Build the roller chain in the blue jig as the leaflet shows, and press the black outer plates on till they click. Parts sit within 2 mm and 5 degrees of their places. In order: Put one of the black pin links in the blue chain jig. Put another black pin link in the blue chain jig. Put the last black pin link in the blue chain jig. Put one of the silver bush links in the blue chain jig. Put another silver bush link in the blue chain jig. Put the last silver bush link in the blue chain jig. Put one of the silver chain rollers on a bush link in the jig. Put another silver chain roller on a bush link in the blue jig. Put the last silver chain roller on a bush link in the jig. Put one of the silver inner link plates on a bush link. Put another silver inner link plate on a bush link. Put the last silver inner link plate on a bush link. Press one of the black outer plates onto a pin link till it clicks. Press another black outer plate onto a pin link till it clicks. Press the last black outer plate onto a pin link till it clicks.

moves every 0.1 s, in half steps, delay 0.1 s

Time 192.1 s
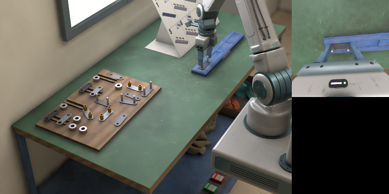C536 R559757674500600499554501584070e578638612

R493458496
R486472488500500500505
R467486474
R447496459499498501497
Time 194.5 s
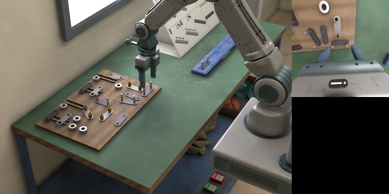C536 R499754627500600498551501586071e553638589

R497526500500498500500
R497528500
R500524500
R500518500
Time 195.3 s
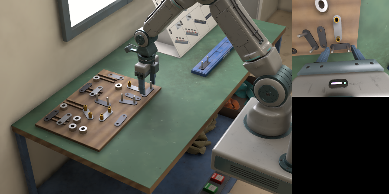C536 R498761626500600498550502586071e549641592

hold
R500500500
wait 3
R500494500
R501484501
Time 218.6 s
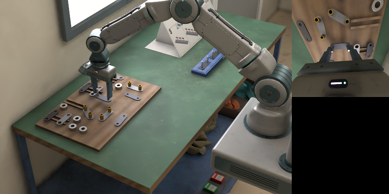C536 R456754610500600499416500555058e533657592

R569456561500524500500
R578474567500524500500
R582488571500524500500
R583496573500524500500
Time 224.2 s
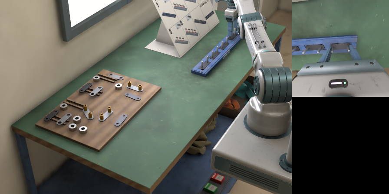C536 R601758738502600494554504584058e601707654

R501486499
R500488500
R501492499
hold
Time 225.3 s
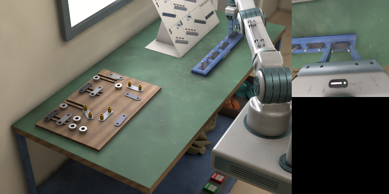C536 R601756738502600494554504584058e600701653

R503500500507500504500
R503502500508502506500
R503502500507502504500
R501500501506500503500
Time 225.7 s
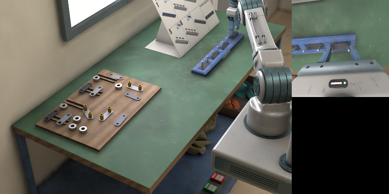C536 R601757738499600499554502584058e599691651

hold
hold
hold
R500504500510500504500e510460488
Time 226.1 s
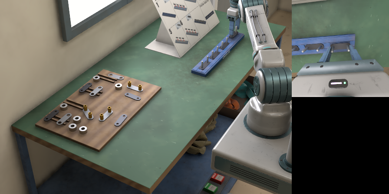C536 R601757738498600500554501584058e599688650

R501508499517500509500
R501504499514500509500
R500506500
R499508501
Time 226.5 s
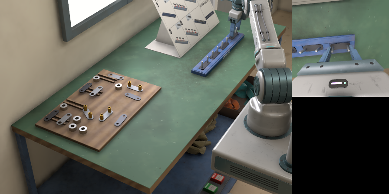C536 R601758738493599509554496584058e601679647

R500504497
R500500494
R502500493499500499500
R502500496496500496500
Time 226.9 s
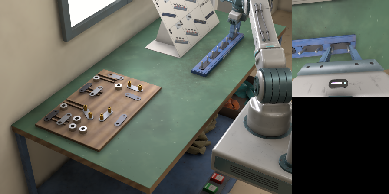C536 R601759737493599509554496584058e601678647

R500504497490500493500
R499506501487500493500
R497506503489500494500
R499506501
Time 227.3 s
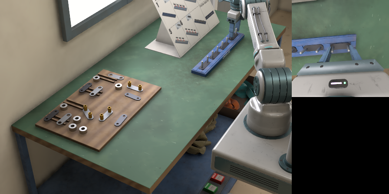C536 R601759737497600503554499584058e600683649

hold
hold
R500500500499500499514
R500500500499500499512
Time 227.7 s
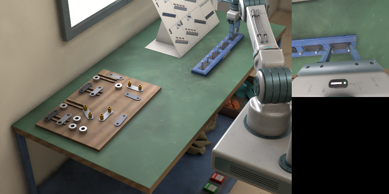C536 R601760738498600501554500584071e599687650

hold
hold
R501498499
R500492500
R500480500
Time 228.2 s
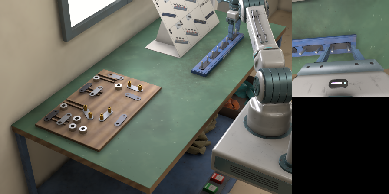C536 R601760738499600501554500584070e599688650

R499462499
R499450499
R494456494
R489472486500500500507
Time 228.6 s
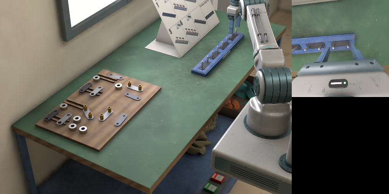C536 R601751737499600501554500584070e599684649

R471486470
R455494449
R437498433
R430498423
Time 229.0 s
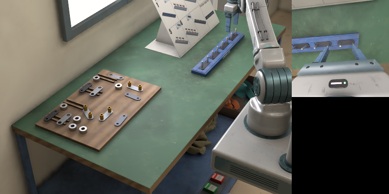C536 R594749730499600501554500584077e593668642

R427498420
R427498420
R427500420497500500500
R426500422
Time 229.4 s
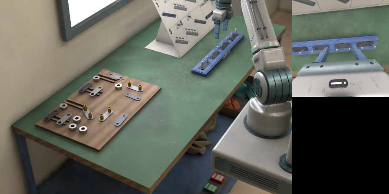C536 R578749713499600501554500584077e585653631

R427500423
R426500422
R426500422
R426498422
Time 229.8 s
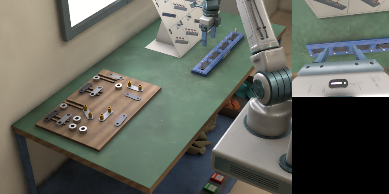C536 R562749696499600500554500584077e578645620

R426498422
R426500422499498501500
R426500422
R426500422
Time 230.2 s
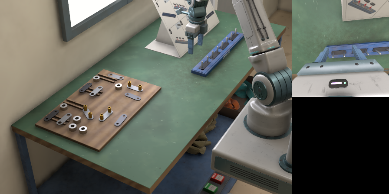C536 R548749681499600500553500585077e574641613

R424500423
R424500423
R426500422
R426500422
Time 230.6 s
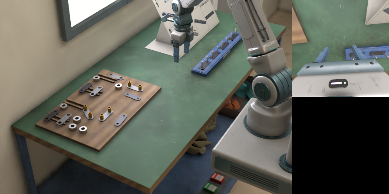C536 R530749662499600500553501585077e566636602

R426500422
R424498423500498500500
R426500422
R426500422
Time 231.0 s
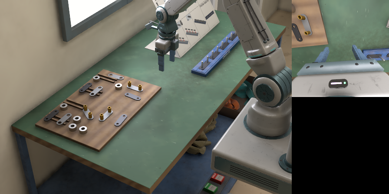C536 R514749645500600500552500585077e560635594

R424500423
R423500422e463506464
R424500420e461508462
R426500422
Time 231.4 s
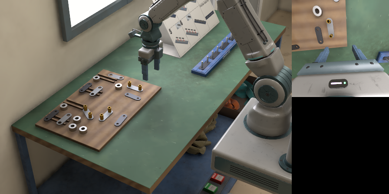C536 R500749631500600500552501585077e555636588

R427500423499498499500
R424500423
R423500422
R426502422
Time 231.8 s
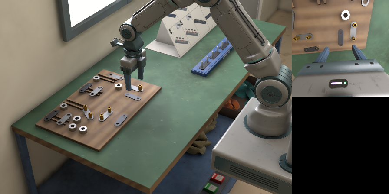C536 R482749612501600499551500586077e545640579

R426506422
R426514422
R432526429499498501500
R445536442
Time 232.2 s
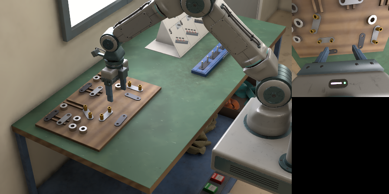C536 R466751595501600499551501586077e536647573

R463532464
R478520480
R492508491
hold
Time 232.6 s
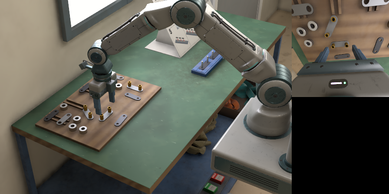C536 R459756588501600498551501586077e531651571

hold
hold
R501506501
R501514501
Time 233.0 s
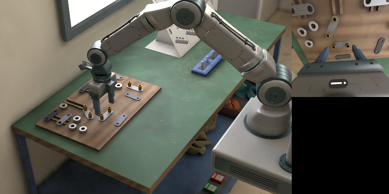C536 R459757588500600498551501586077e531651571

R501522501501500501500
R501524501
R503520500
R501514501
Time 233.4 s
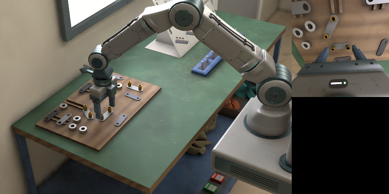C536 R459761588500600499551501586077e530652571

R500508500
R500506500
hold
hold
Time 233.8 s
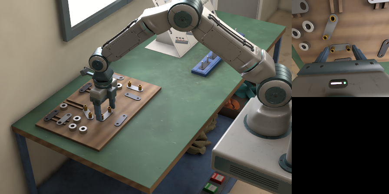C536 R459763588500600499551501586077e529653572

R500498500500500500476
hold
R500500500
hold
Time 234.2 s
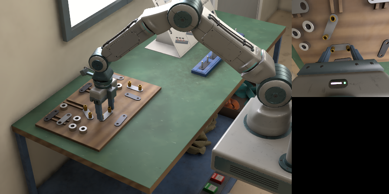C536 R459763588500600499551501586063e529653571

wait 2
R500494500
R501484501
R506462506
R515446513
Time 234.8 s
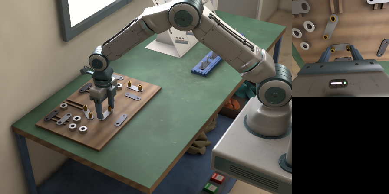C536 R460760588500600499551501586063e531651571

R532436528
R550440544
R565456560
R576474568
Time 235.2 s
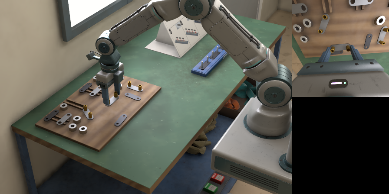C536 R467749595499600499551501586063e538644573

R579488571499502499500
R580496570
R580500570
R578500570
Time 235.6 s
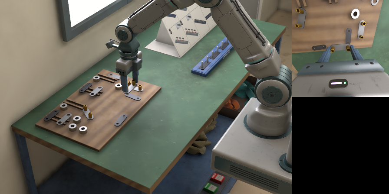C536 R486747612500600498551502586063e550636580

R578498570
R578498570
R580500570
R580500570
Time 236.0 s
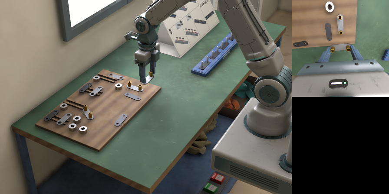C536 R501746625500600498551502586063e556634585

R580500570
R579498571
R578498570
R578500570
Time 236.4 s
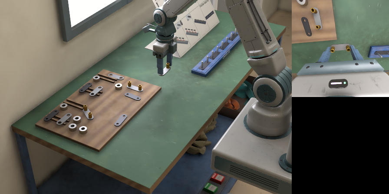C536 R520746642499600499551501586063e565632592

R579500568501502499500
R580500570
R580498570
R579500571
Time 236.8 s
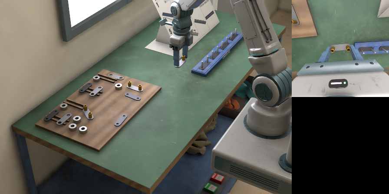C536 R534747655500600499552501585063e569632597

R578500570
R578500570
R578502570
R578506567
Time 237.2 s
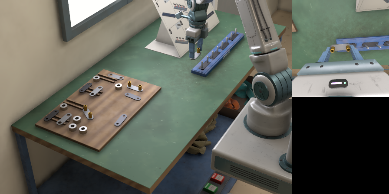C536 R551747671500600499552501585063e575634605

R569512561
R558516552
R539514535
R524510519
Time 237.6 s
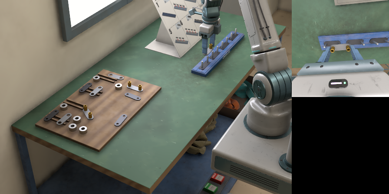C536 R565750684499600499552501585063e581639614

hold
hold
R499498501501500501500
hold
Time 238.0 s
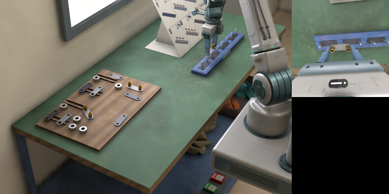C536 R567750685500600499552501585063e581640615

hold
R499500499
R500504497
R500508497
